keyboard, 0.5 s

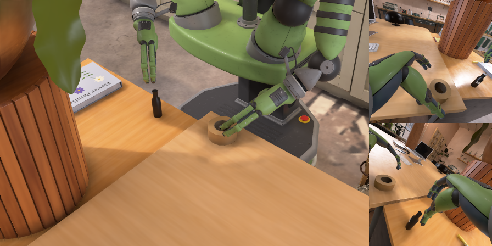R -144 822 1175, 0 93 -38, -1 -38 -93, 60, tips 15 3 146, 23 77 144, 6 78 144. L 87 865 1030, -61 72 33, 56 10 82, 118, tips 15 28 141, 23 -110 144, 6 -110 144. Camera 946, -4 65 76, 100 6 0

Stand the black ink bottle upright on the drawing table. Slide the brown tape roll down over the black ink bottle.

R> d1 f1 w1 q1 index 0 1 0 middle 0 1 1 L> f1 w1
